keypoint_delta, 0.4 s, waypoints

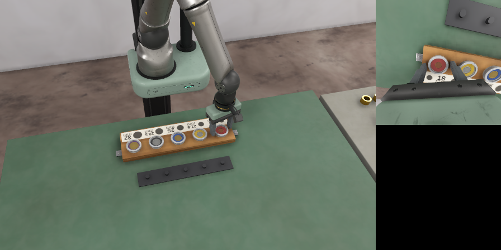R 123 878 712, 0 100 -1, -88 0 -48, 61. Base. Camera 919, 0 77 64, 100 0 0

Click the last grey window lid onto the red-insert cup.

R497449503499500502499500502
